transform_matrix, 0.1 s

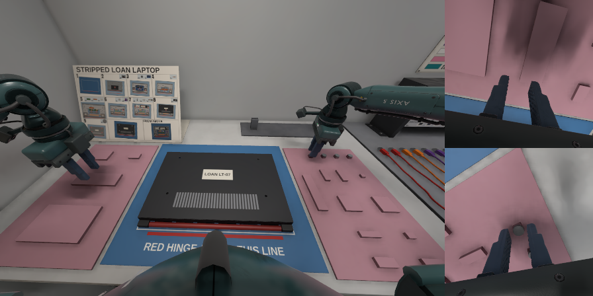R 503 -353 35, 0 0 -100, 94 -33 0, 23. L 392 351 90, 0 0 -100, 100 -7 0, 28. Base. Head -2 41. Camera 114 -4 402, 75 -3 -66, -4 -100 0
right matrix: 0.329 0.944 0.003 0.503 0.944 -0.329 -0.002 -0.353 -0.001 0.003 -1.000 0.035; gripper: 0.023
left matrix: 0.074 0.997 -0.003 0.392 0.997 -0.074 -0.003 0.351 -0.003 -0.003 -1.000 0.090; gripper: 0.028
base: 0.000 0.000 0.000
head: -0.041 0.719

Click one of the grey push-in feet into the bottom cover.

right matrix: 0.329 0.944 0.003 0.503 0.944 -0.329 -0.002 -0.353 0.000 0.004 -1.000 0.026
